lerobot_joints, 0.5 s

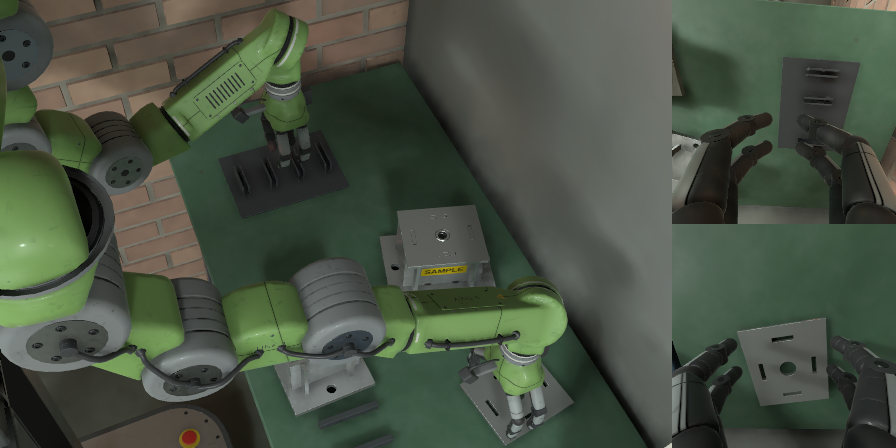R joints 6 34 36 1 156 84 60, 621 -257 43, 0 -1 -100, 0 100 -1, 103, tips 18 -60 147, 18 60 146, -18 59 147, -18 -59 147. L joints 10 -14 52 74 121 146 22, 463 267 146, -1 0 -100, -1 100 0, 26, tips 18 21 146, 18 -21 147, -18 -21 147, -18 21 146. Torso joints 807. Base. Camera 153 -658 1223, 24 55 -80, 92 -39 1
{"right_j1.pos": 6.1, "right_j2.pos": 33.7, "right_j3.pos": 36.3, "right_j4.pos": 0.9, "right_j5.pos": 155.5, "right_j6.pos": 83.5, "right_j7.pos": 60.2, "right_grip.pos": 82, "right_thumb_x.pos": 18.4, "right_thumb_y.pos": -59.6, "right_thumb_z.pos": 146.6, "right_index_x.pos": 18.4, "right_index_y.pos": 59.6, "right_index_z.pos": 146.5, "right_middle_x.pos": -18.4, "right_middle_y.pos": 59.0, "right_middle_z.pos": 146.9, "right_ring_x.pos": -18.4, "right_ring_y.pos": -59.2, "right_ring_z.pos": 146.6, "left_j1.pos": 10.4, "left_j2.pos": -13.9, "left_j3.pos": 51.8, "left_j4.pos": 73.8, "left_j5.pos": 121.5, "left_j6.pos": 146.0, "left_j7.pos": 21.7, "left_grip.pos": 21, "left_thumb_x.pos": 18.1, "left_thumb_y.pos": 21.2, "left_thumb_z.pos": 146.2, "left_index_x.pos": 18.4, "left_index_y.pos": -20.9, "left_index_z.pos": 146.6, "left_middle_x.pos": -18.4, "left_middle_y.pos": -21.0, "left_middle_z.pos": 146.8, "left_ring_x.pos": -18.4, "left_ring_y.pos": 21.2, "left_ring_z.pos": 146.5, "t1.pos": 806.9, "forward.pos": 0.0, "left.pos": 0.0, "turn_left.pos": 0.0}

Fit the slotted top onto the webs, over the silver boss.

{"right_j1.pos": 6.5, "right_j2.pos": 19.1, "right_j3.pos": 53.0, "right_j4.pos": 1.3, "right_j5.pos": 154.3, "right_j6.pos": 86.8, "right_j7.pos": 58.6, "right_grip.pos": 82, "right_thumb_x.pos": 18.4, "right_thumb_y.pos": -59.6, "right_thumb_z.pos": 146.6, "right_index_x.pos": 18.4, "right_index_y.pos": 59.5, "right_index_z.pos": 146.6, "right_middle_x.pos": -18.4, "right_middle_y.pos": 58.9, "right_middle_z.pos": 147.2, "right_ring_x.pos": -18.4, "right_ring_y.pos": -59.5, "right_ring_z.pos": 146.5, "left_j1.pos": 10.4, "left_j2.pos": -14.1, "left_j3.pos": 51.8, "left_j4.pos": 74.0, "left_j5.pos": 121.5, "left_j6.pos": 146.0, "left_j7.pos": 21.6, "left_grip.pos": 21, "left_thumb_x.pos": 18.2, "left_thumb_y.pos": 21.4, "left_thumb_z.pos": 146.2, "left_index_x.pos": 18.4, "left_index_y.pos": -21.5, "left_index_z.pos": 146.6, "left_middle_x.pos": -18.4, "left_middle_y.pos": -21.5, "left_middle_z.pos": 146.5, "left_ring_x.pos": -18.4, "left_ring_y.pos": 21.3, "left_ring_z.pos": 146.2, "t1.pos": 806.9, "forward.pos": 30.0, "left.pos": 0.0, "turn_left.pos": 0.0}
